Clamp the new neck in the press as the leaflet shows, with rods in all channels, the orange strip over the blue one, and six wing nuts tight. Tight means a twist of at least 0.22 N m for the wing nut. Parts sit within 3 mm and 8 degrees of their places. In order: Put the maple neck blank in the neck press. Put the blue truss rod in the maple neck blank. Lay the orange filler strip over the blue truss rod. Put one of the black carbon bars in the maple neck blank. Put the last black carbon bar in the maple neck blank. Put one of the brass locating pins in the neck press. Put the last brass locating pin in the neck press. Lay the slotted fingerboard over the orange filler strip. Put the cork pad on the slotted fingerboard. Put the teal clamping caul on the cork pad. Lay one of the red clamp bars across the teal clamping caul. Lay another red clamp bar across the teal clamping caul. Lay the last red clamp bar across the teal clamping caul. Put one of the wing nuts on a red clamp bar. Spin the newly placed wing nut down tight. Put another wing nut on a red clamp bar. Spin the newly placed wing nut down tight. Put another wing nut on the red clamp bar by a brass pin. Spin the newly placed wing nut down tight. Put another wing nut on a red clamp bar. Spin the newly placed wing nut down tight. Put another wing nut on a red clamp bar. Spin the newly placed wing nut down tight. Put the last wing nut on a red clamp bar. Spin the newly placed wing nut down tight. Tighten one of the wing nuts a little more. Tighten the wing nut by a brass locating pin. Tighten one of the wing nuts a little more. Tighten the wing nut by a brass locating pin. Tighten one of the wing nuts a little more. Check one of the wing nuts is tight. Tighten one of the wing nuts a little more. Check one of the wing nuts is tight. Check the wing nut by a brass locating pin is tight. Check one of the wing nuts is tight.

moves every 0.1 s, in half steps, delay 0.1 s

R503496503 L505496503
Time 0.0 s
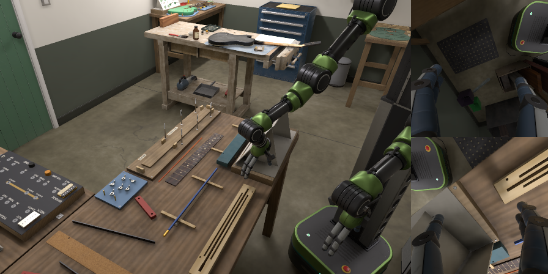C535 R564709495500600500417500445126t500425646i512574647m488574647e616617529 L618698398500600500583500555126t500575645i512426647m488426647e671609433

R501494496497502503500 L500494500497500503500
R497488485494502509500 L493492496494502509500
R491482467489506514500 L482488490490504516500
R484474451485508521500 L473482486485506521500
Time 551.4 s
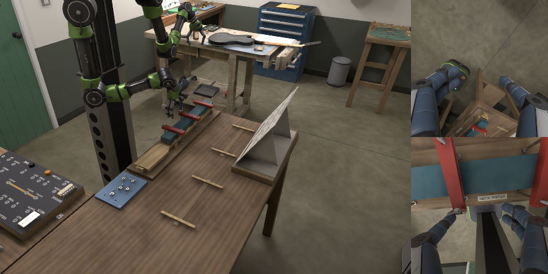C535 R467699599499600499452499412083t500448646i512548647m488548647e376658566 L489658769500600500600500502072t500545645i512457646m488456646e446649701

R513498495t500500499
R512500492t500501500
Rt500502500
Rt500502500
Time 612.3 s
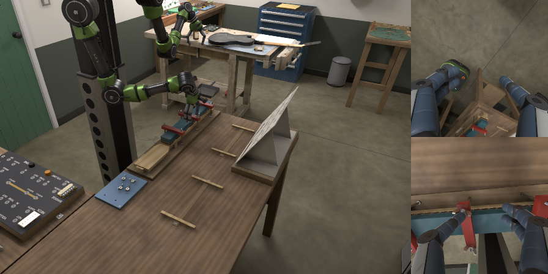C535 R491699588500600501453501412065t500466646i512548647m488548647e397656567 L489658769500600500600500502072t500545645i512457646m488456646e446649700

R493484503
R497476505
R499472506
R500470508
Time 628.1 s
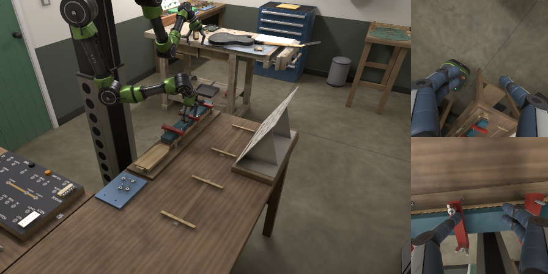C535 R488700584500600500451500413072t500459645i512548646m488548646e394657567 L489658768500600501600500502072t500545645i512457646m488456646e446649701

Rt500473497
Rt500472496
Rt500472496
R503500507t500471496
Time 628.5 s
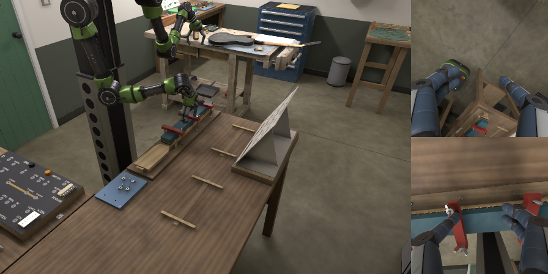C535 R487700584500600500451500413074t500456646i512548646m488548646e394657567 L489658768500600501600500502072t500545645i512457646m488456646e446649701

R499500504t500471495
R496498501t500470495
R496494501
R497484503t500473495
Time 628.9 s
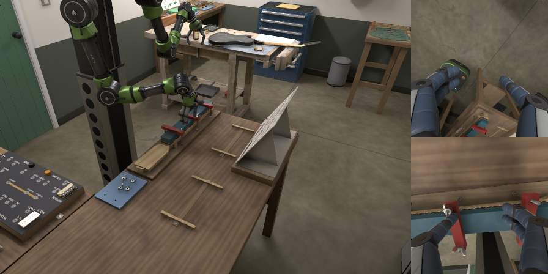C535 R487700583500600499451499413079t500452645i512548646m488548646e393657567 L489658768500600501600500502072t500545645i512457646m488456646e446649701

R499472506
R502464509t500479495
R504460509t500481495
R502470509t500484495
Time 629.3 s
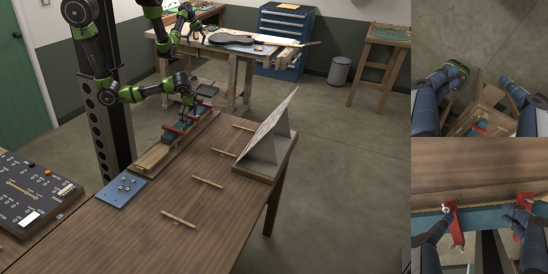C535 R486697582499600499451499413087t500443645i512548646m488548646e393657567 L489658768500600500600500502072t500545645i512457646m488456646e446649701

Rt500512502
Rt500521504
Rt500521504
hold
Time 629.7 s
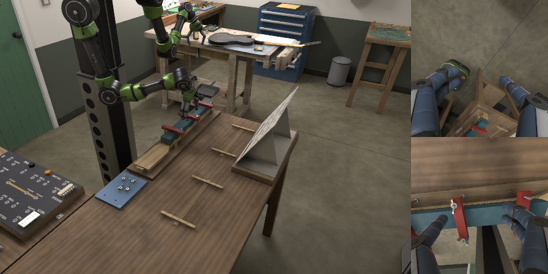C535 R487693584500600500452500412092t500439644i512548646m488548646e394657567 L489658769500600500600500502072t500545645i512457646m488456646e446649701

R496498499
hold
hold
hold
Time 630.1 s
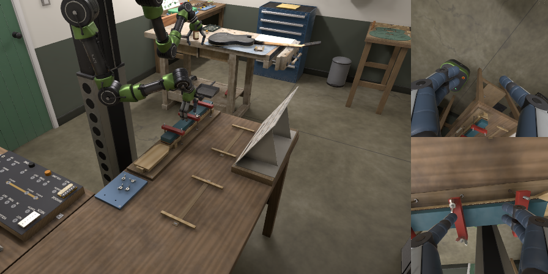C535 R487693583500600500452500412080t500450645i512548646m488548646e394657567 L489658769500600500600500502072t500545645i512457646m488456646e446649701

R496498499
R496498499
hold
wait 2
R489498483500506500500t500506498i500494497m500494497
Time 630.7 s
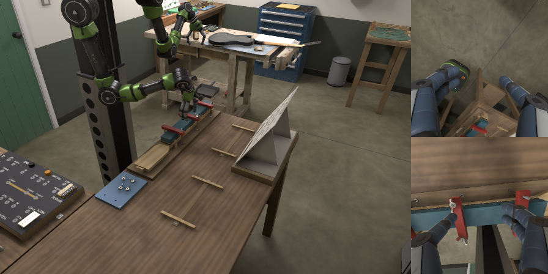C535 R487693583500600500452500412080t500450646i512548646m488548646e394657567 L489658769500600500600500502072t500545645i512457646m488456646e446649701

R477498464500514500500t500512490i500488489m500488489
R463494438500524500500t500513488i500487487m500487487
R451492419500532500500t500513486i500488487m500488487
R442494403500538500500t500511491i500489492m500489492
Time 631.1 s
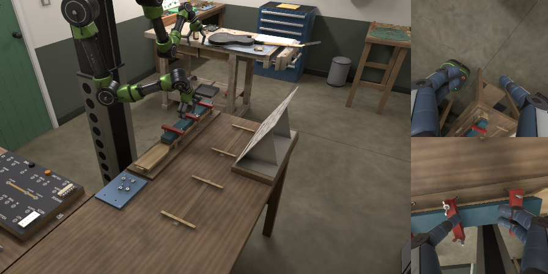C535 R484693579500600500446500416058t500461638i512536638m488536638e390657566 L489658769500600500600500502072t500545645i512457646m488456646e446649701

R440498396500542500500t500511495i500489496m500489496
R440500394500544500500t500510498i500494499m500494499
R442500396498546500500t500505500i500495500m500495500
R445500401498546500500t500505500i500495500m500495500
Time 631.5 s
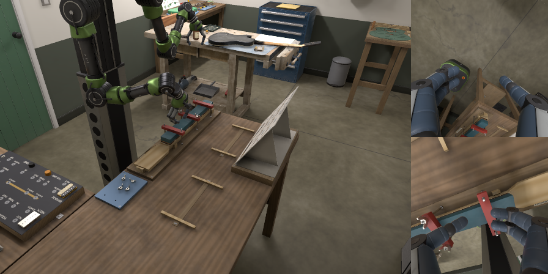C535 R475692562500600501428500431033t500474630i512525630m488525630e380658566 L489658769500600500600500502072t500545645i512457646m488456646e446649701

R446500406498546500500t500501500i500499500m500499500
R446502412498546500500t500506497i500496498m500496498
R448504414498546500500t500502500i500498500m500498500
R446508420500546502500t500505498i500496499m500496499
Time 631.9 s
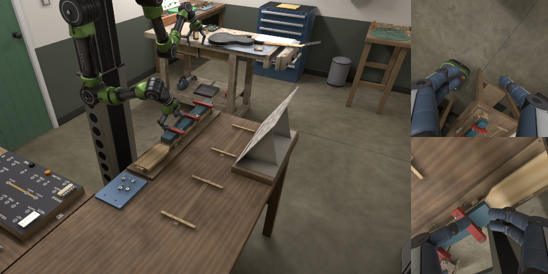C535 R466692546501600500412501452026t500478629i512522630m488521630e373658569 L489658769500600500600500502072t500545645i512457646m488456646e446649701

R446508422500546502500t500509496i500493498m500493498
R445508426500546502500t500499501i500500501m500500501
R445508428498546500500
R444510432498546500500
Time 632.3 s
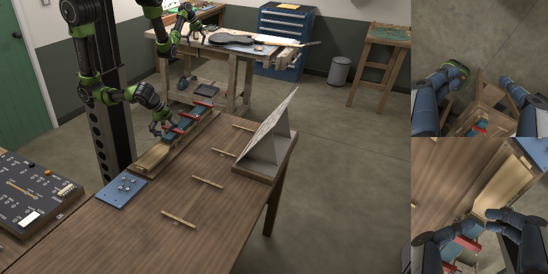C535 R457694533500600501403500477014t500485626i512516629m488516629e369657573 L489658769500600500600500502072t500545645i512457646m488456646e446649701

R446512432498546500500
R446514432498544502500
R446516430498544502500
R446516430500546500500
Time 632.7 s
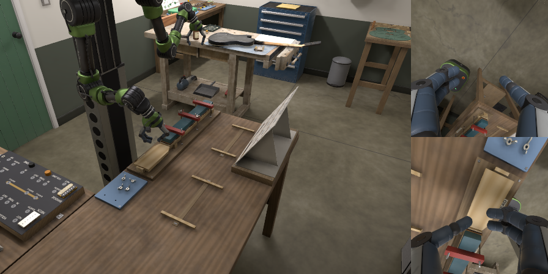C535 R448695521500600500400500504022t500480629i512519631m488519631e367657577 L489658769500600500600500502072t500545645i512457646m488456646e446649701

R449516429500546500500
R449516429500546500500
R451518429498546502500
R451524429498546502500
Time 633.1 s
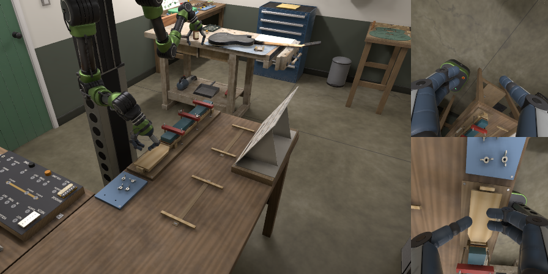C535 R440698510501600501405500530022t500480629i512519631m488519631e368657579 L489658769500600500600500502072t500545645i512457646m488456646e446649701

R451528429498546502500
R449534429500546500500
R449536427500546500500
R447540426498544502500
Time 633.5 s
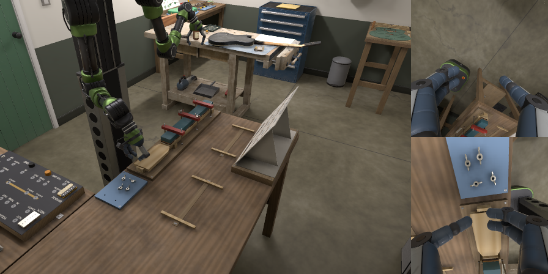C535 R432703498500600500416500554022t500480629i512519631m488519631e371657579 L489658769500600500600500502072t500545645i512457646m488456646e446649701

R447542428498544502500
R446548430498542502500
R447552437500540500500
R453548446500534500500
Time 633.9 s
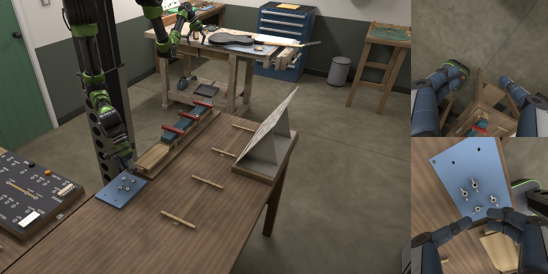C535 R424710486500600500433500574022t500480629i512519631m488519631e374657576 L489658769500600500600500502072t500545645i512457646m488456646e446649701

R462542459498526502500
R477536476498516502500
R488532491
R495528497
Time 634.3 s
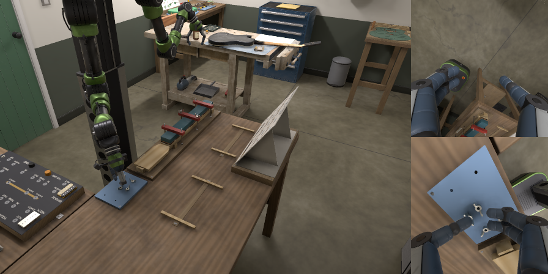C535 R417717478500600500446500584022t500480629i512519631m488519631e376658573 L489658769500600500600500502072t500545645i512457646m488456646e446649701

R498524500
R498516500
hold
hold
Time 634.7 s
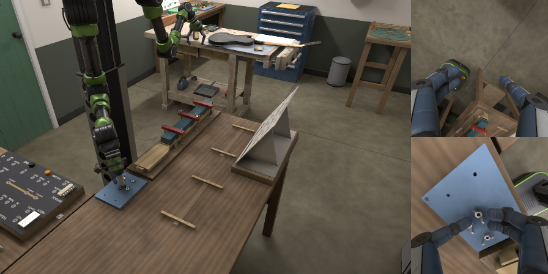C535 R417721478500600500447500585022t500480629i512519631m488519631e376658573 L489658769500600500600500502072t500545645i512457646m488456646e446649701

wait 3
R498502500
R498502498
hold
hold
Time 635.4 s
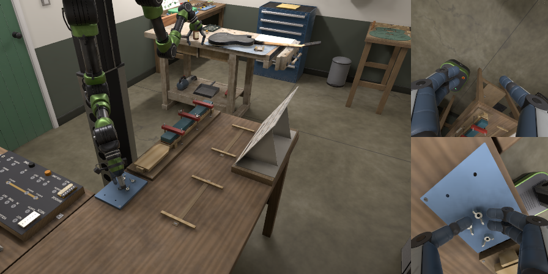C535 R417722478500600500447500585022t500480629i512519631m488519631e376658573 L489658769500600500600500502072t500545645i512457646m488456646e446649701

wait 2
R498504500
R500510500
R500514500
R498514500
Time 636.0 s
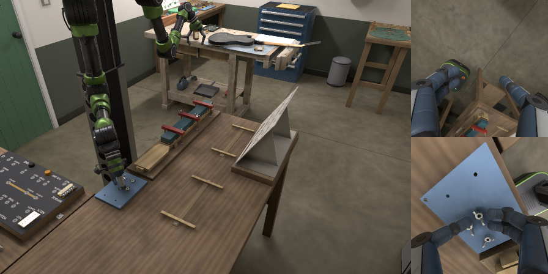C535 R417723478500600500447500585022t500480629i512519631m488519631e376658573 L489658769500600500600500502072t500545645i512457646m488456646e446649701

R498514500
R498514500
R498512500
hold
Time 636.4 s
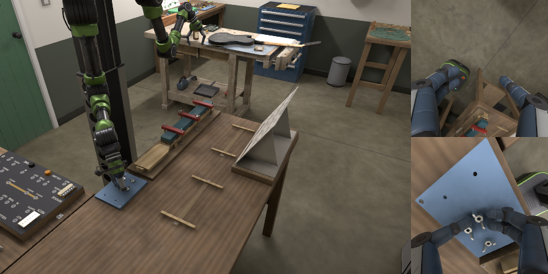C535 R417725478500600500447500585022t500480629i512519631m488519631e376658572 L489658769500600500600500502072t500545645i512457646m488456646e446649701

R498504500
R498504500
R498506500
hold
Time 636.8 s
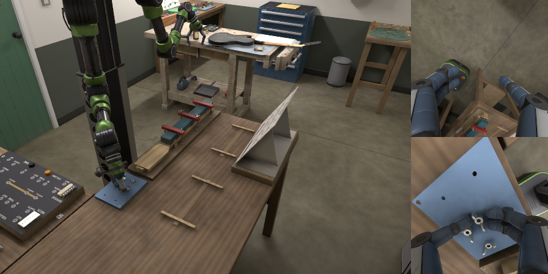C535 R417726478500600500447500585022t500480629i512519631m488519631e376658572 L489658769500600500600500502072t500545645i512457646m488456646e446649701

R498506500
R496500499
Rt500499501
hold
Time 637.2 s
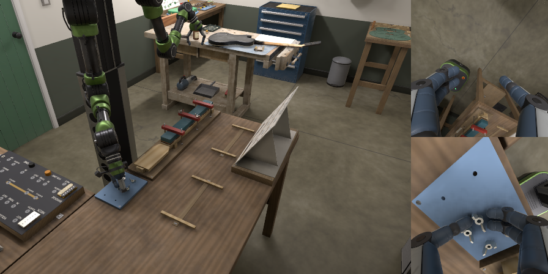C535 R417726478500600499447500585022t500480629i512519631m488519631e376658572 L489658769500600500600500502072t500545645i512457646m488456646e446649701

R498500500t500499501
hold
Rt500499501
Rt500505500i500495500m500495500
hold
Rt500505500i500495500m500495500
Rt500505500i500495500m500495500
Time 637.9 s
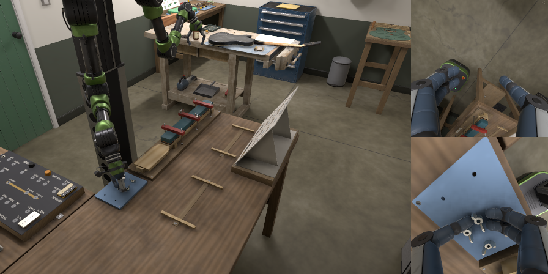C535 R417726478500600499447500585017t500483630i512517631m488516631e376658572 L489658769500600500600500502072t500545645i512457646m488456646e446649701

Rt500505500i500495500m500495500
Rt500505500i500495500m500495500
R498502500t500503500i500495500m500498500
Rt500499500i500495500m500500499
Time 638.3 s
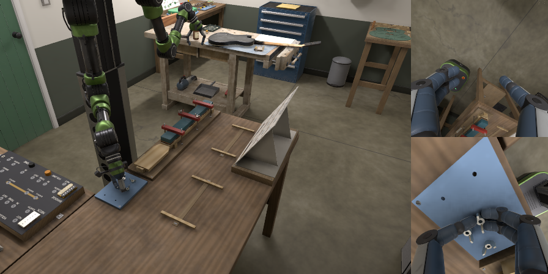C535 R417726478500600500447500585007t500488630i512511631m488512631e376658572 L489658769500600500600500502072t500545645i512457646m488456646e446649701

Ri500495500m500500499
Rt500502499i500500499m500498499
Rt500504499i500500499m500496499
Rt500506497i500499498m500495498
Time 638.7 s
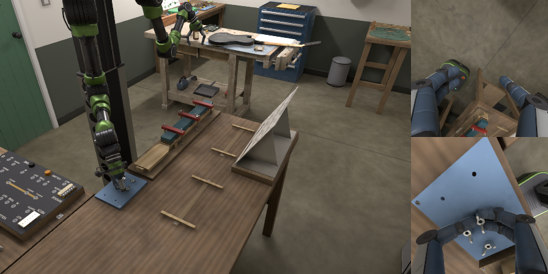C535 R417726478500600500447500585005t500487629i512507631m488513631e376658572 L489658769500600500600500502072t500545645i512457646m488456646e446649701

Rt500505498
hold
R497502497
hold
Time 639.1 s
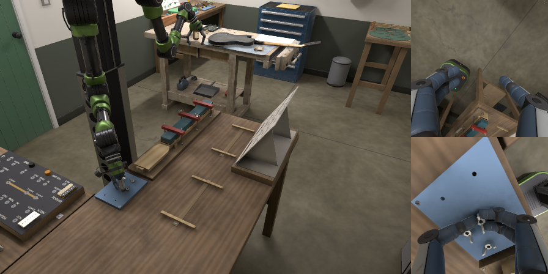C535 R417726478500600500447500585004t500489629i512508630m488512631e376658572 L489658769500600500600500502072t500545645i512457646m488456646e446649701

Rm500495498
R498502500
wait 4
R498498500
R498492498
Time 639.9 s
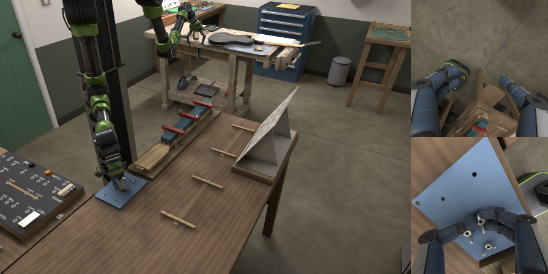C535 R416726478500600500447500585004t500489629i512508630m488512631e376658572 L489658769500600500600500502072t500545645i512457646m488456646e446649701

R498482498
R498474498
R498468500502494498500
R500466502502486498500
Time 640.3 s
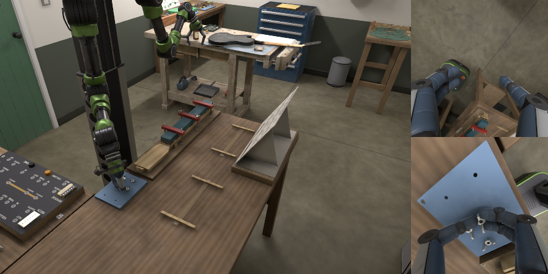C535 R416723478500600500447500585004t500489629i512508630m488512631e376658573 L489658769500600500600500502072t500545645i512457646m488456646e446649701

R507460506500476498500
R515454514500468500500
R527450527500460500500
R536450539500456500500
